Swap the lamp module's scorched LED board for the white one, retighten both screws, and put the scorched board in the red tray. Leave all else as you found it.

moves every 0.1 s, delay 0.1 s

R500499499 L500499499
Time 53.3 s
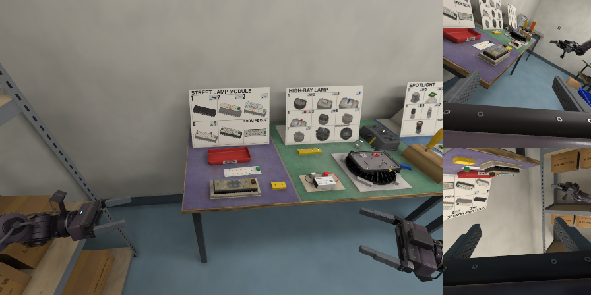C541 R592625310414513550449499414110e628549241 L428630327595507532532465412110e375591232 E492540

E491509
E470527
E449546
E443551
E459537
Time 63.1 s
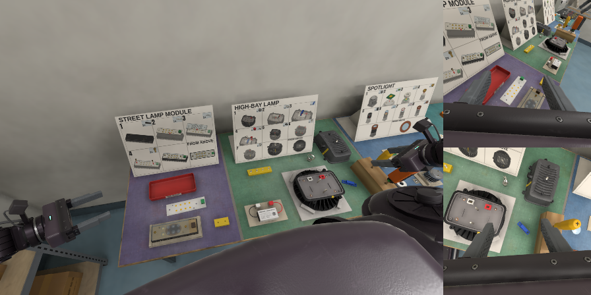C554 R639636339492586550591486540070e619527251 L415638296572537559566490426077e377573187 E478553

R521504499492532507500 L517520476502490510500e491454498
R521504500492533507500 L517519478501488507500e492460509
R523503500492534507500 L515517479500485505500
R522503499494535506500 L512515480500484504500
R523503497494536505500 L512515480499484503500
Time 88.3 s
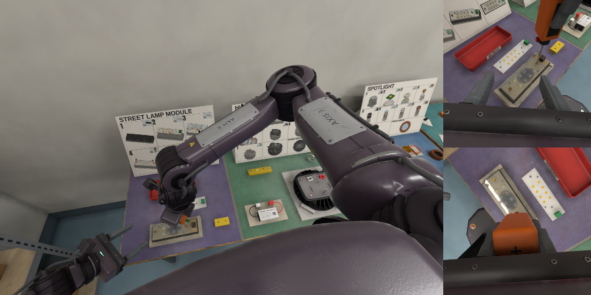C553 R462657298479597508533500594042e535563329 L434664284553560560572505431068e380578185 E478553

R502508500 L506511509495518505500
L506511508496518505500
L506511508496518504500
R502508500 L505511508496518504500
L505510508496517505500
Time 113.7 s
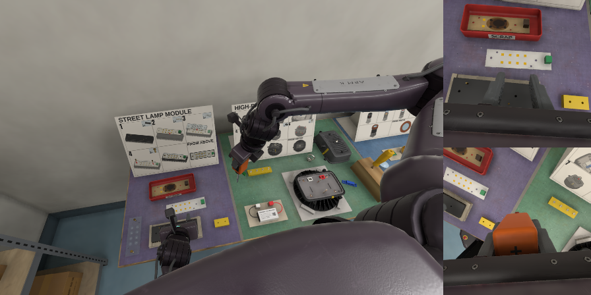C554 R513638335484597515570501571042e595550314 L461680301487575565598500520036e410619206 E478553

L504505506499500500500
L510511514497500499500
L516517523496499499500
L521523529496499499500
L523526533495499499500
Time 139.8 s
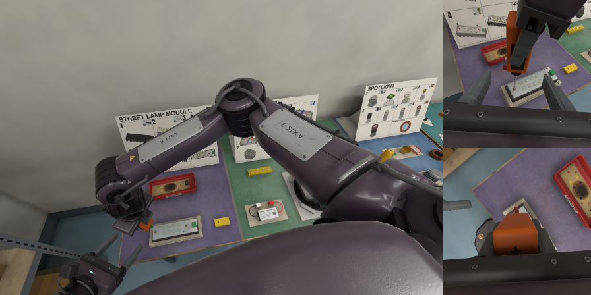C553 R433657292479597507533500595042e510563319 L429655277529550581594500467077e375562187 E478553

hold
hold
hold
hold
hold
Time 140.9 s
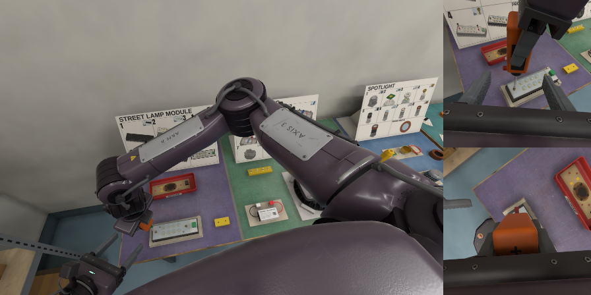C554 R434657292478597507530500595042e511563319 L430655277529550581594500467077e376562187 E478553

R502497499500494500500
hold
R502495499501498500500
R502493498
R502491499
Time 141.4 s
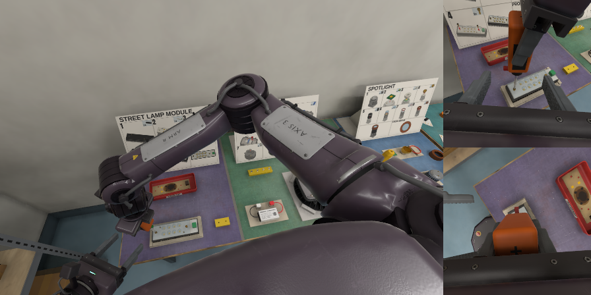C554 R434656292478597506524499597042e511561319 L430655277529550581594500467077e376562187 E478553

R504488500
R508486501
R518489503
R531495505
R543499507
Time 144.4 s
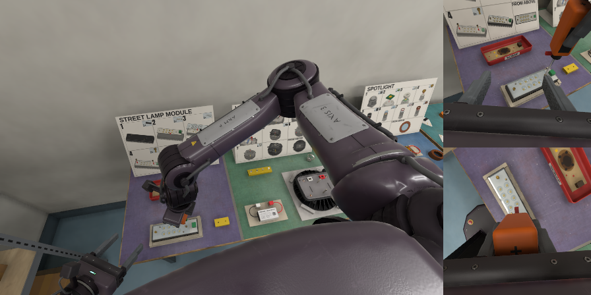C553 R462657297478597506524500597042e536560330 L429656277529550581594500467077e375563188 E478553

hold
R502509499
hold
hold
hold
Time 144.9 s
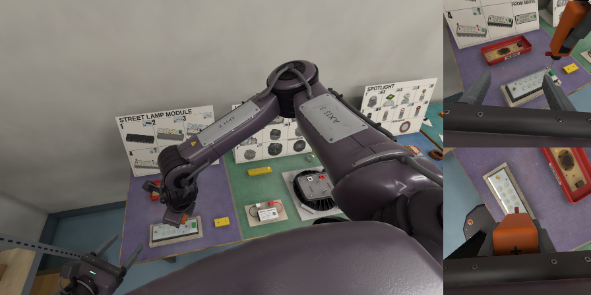C553 R462657297478597506524500597042e535560330 L429656277529550581594500467077e375563188 E478553

hold
hold
hold
hold
hold
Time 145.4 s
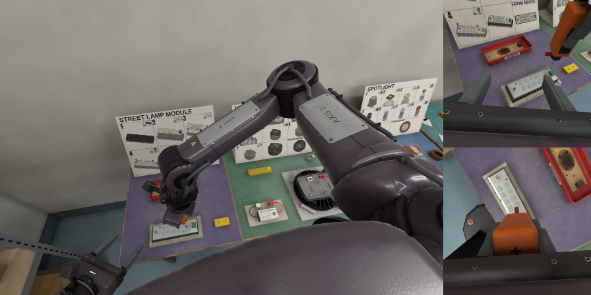C554 R462657297478597506524500597042e536561330 L429656277529550581594500467077e375562187 E478553

hold
hold
hold
hold
hold
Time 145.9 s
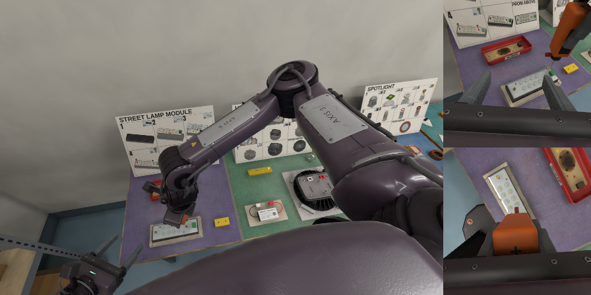C554 R462658297478597505522500598042e536561329 L429656277529550581594500467077e375562187 E478553

hold
hold
hold
hold
R502503500500500500500
R502500500500498500500
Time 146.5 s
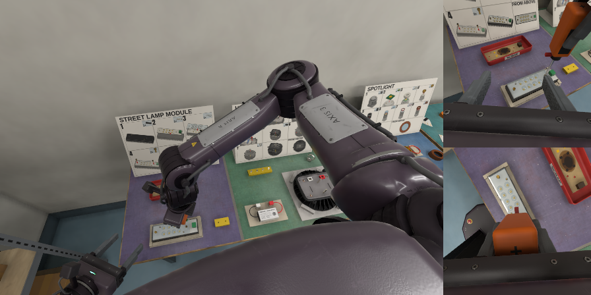C554 R462658297478597505522500598042e536560330 L429656277529550581594500467077e375562187 E478553

R502498500500496500500
R502497499500494500500
R502496499
R502496499501498500500
R502494499
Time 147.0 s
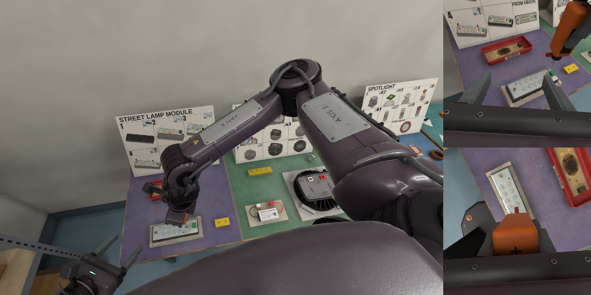C554 R463657297477597504515500599042e537559329 L430656277529550581594500467077e376562187 E478553

R501491499
R501483500
R503477501500501500500e504485501 Le500501499
R509478506500503500500e511484502 Le500501499
R518483512500506500500e520489503
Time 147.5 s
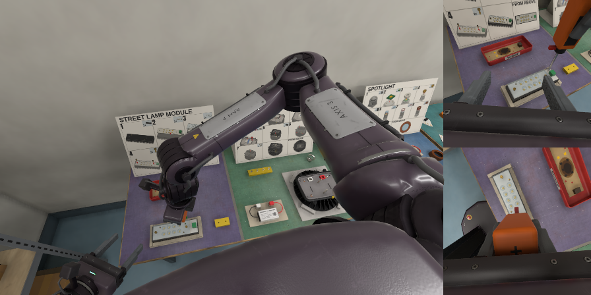C554 R464649297477597504515500599042e540554330 L430656277529550581594500467077e376562186 E478553

R528488521500511501500e533491503
R536492529500515501500
R540494533500516500500
R542495534500517499500
R543494533500517500500e547495491
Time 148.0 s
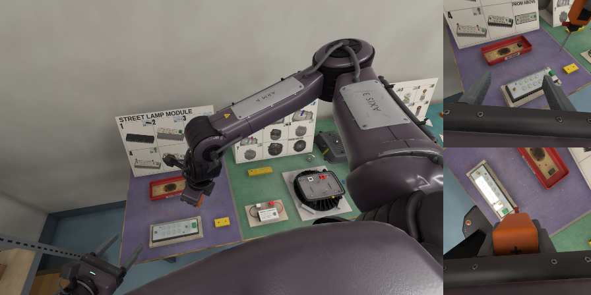C554 R480644312479597509539500592042e563551329 L430655277529550581594500467077e375562186 E478553

R543494531500517500500e548496487
R544494531500517500500e543497485
R545495529500518500500e541496482
R546495527500518500500
R547495526501518500500
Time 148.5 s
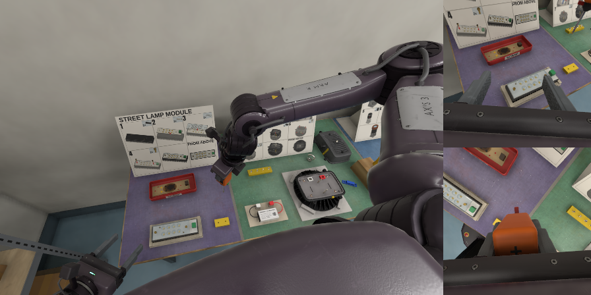C554 R504641329483597515568500574042e588549319 L429655277529550581594500467077e375562186 E478553

R549496524500518500500
R550495522500518500500
R550495519501518499500
R551496517501519499500
R551496515500519500500
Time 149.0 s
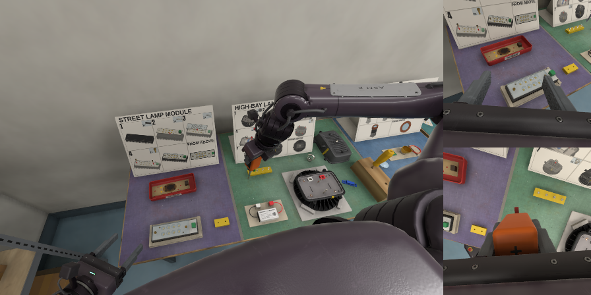C554 R531640342490597521589500546042e607551303 L429655277529550581594500467077e375562186 E478553

R552496513500518500500
R553497510500518500500
R553497507500518500500
R554497505500518499500
R553497503500518499500
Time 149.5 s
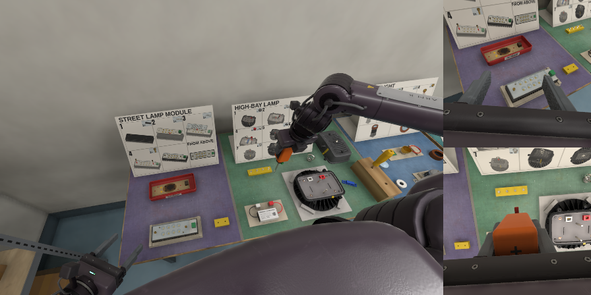C554 R560639348497597523599500512042e618554285 L429655277529550581594500467077e375562186 E478553

R553498502501518500500e510509471 Le500500500
R554498499501518500500e508510471
R553498497500518500500e506508475
R554498495500517499500e504506478
R553498495500517499500e504501480
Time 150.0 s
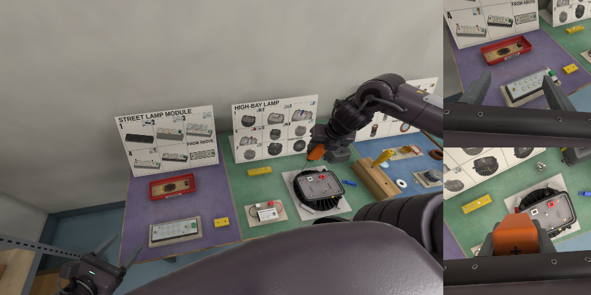C554 R590638349505597522598500478042e622559269 L429655277529550581594500467077e375562187 E478553

R552498495500517500500e503498483
R553498494500517500500e502498486
R553498494501517499500e501495490
R553498494501517499500e501492493
R553498493500517500500e501494496
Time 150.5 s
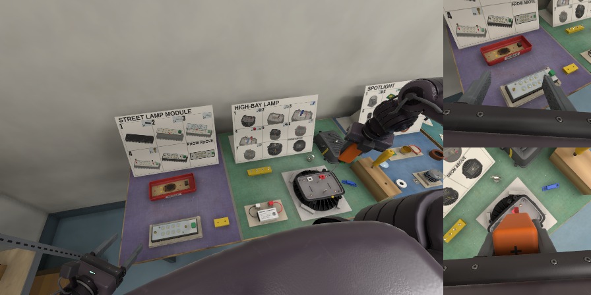C554 R620638347512597520585500448042e623557261 L429656277529550581594500467077e374562187 E478553

R552497494500517500500e500499500
R552497494500517499500e500500502
R552498494500517499500e499500507
R552498494500517499500
R552497494501517499500
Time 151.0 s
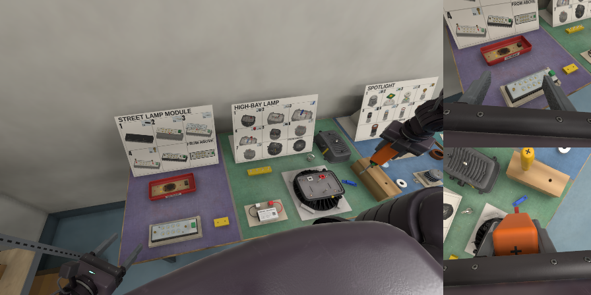C554 R649638344518597514564500423042e623556264 L429655277529550581594500467077e374562187 E478553

R552498493500517499500
R548499493500516500500
R540502495500514500500
R529510496500513499500
R519517497500512499500
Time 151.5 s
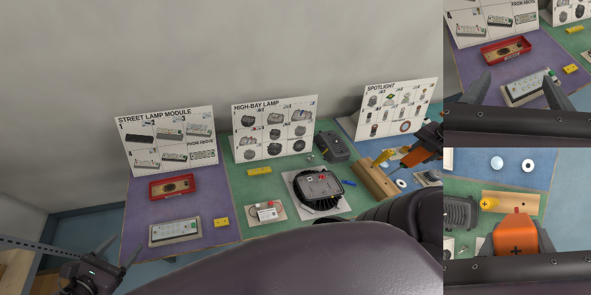C554 R675640342521597509538500407042e620555278 L429655277529550581594500467077e374562187 E478553

R511517497500509499500
R505513497500506499500
R501506497
hold
hold
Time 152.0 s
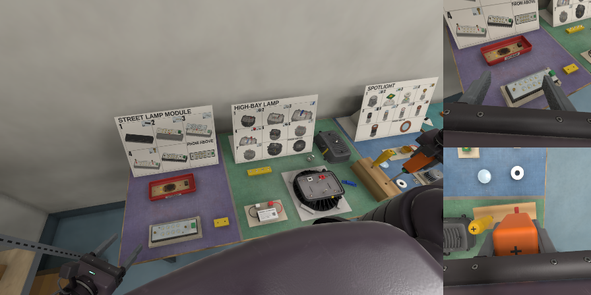C554 R680648341523597506526500403042e618555283 L429655277529551581594500467077e374562186 E478553

hold
R499498499
hold
R498501498
R497507497500500501500
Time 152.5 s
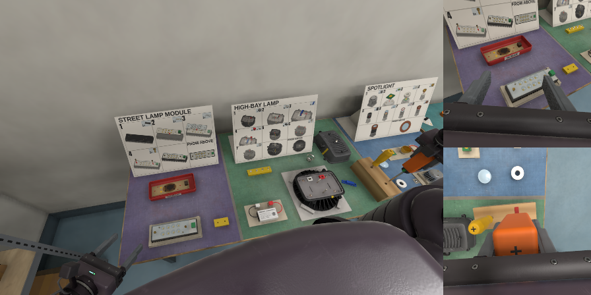C554 R680648341523597506526500403042e618555284 L429655277529551581594500467077e374562186 E478553

R498510497
R499510498
R499510499
R499510499
R499513499
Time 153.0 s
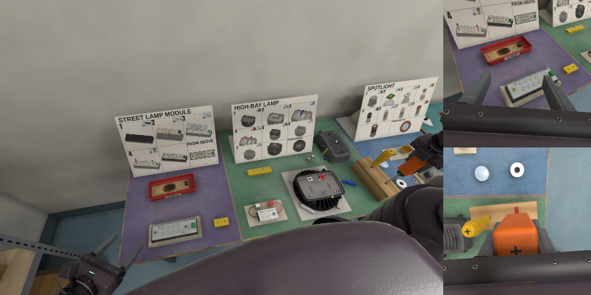C554 R680654341522597505526500403042e616556287 L429655277529550581594500467077e374562187 E478553

R499524499
R500533500
R502532502
R501516500
R499506499
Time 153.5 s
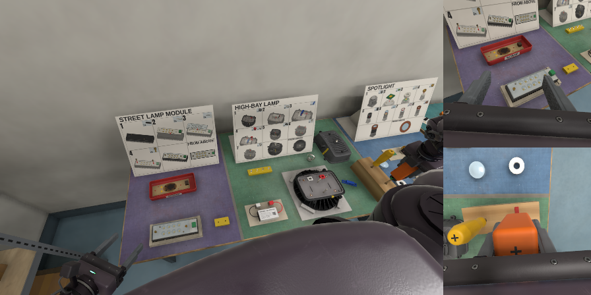C554 R679666340521598505526499403042e613560292 L429655277529551581594500467077e374562186 E478553

R499502498502500498529e499506500
Re500505498
hold
hold
hold
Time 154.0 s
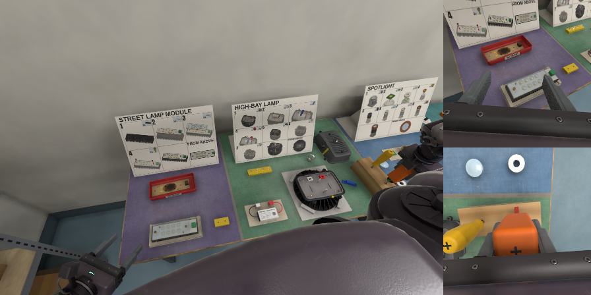C554 R680667341522597506526500403053e613562293 L429655277529550581594500467077e374562187 E478553

hold
hold
hold
hold
hold
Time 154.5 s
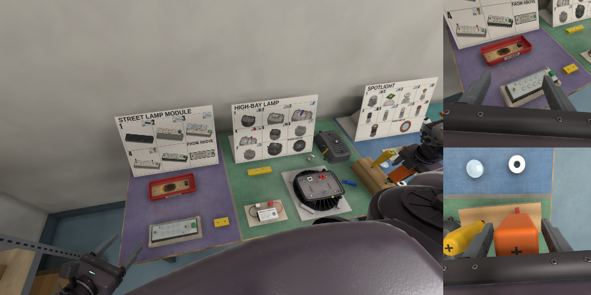C554 R680667341522597506526500403071e613562292 L429655277529550581594500467077e374562187 E478553

hold
hold
R498499498
hold
R498498499
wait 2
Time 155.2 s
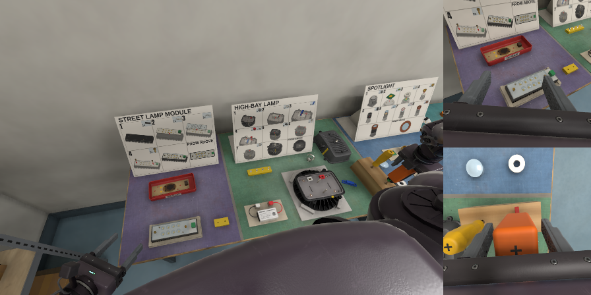C554 R679667341522597506526500403071e614561292 L429655277529550581594500467077e374562187 E478553

hold
R497489498
R495477497
R491464495
R487456494
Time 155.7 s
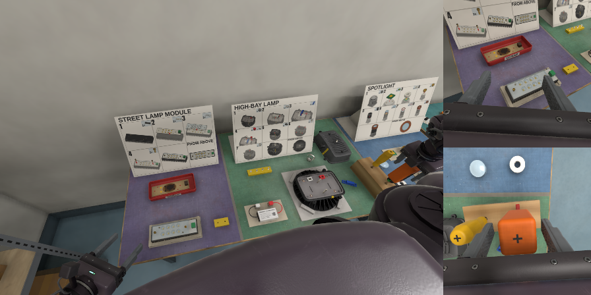C554 R677658340522597506526500403071e617556285 L429655277529550581594500467077e374562186 E478553

R482455493
R479461493
R483471495
R488482497
R494492498
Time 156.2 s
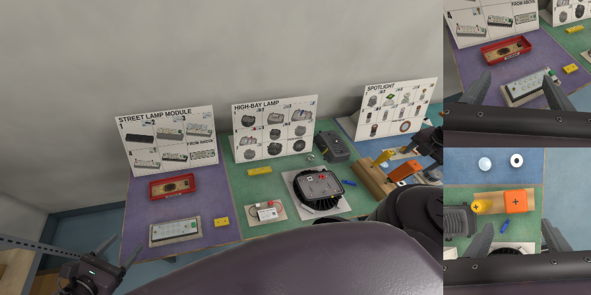C554 R669640338522597506526500404071e622551271 L429655277529550581594500467077e374562187 E478553

R498497498
hold
hold
hold
hold
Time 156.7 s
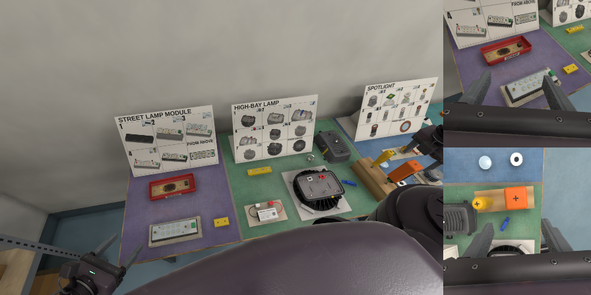C554 R668640338522597506526500403071e622550270 L429655277529550581594500467077e374562187 E478553

R499499499
hold
hold
hold
hold
hold
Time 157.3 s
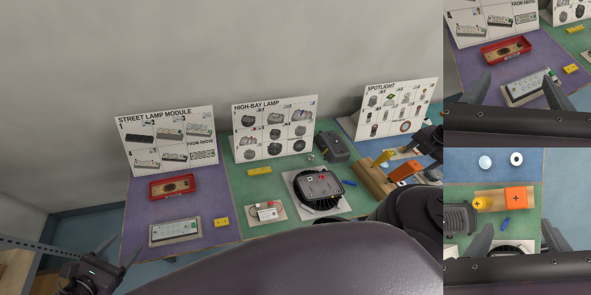C554 R668640338522597506526500403071e622550270 L429655277529550581594500467077e374562187 E478553

hold
hold
hold
hold
hold
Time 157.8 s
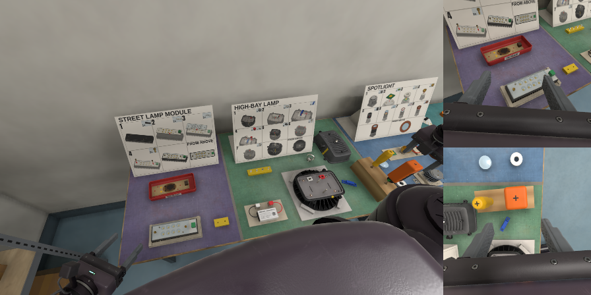C554 R668640338522597506526500403071e622550270 L429655277529550581594500467077e374562187 E478553

done
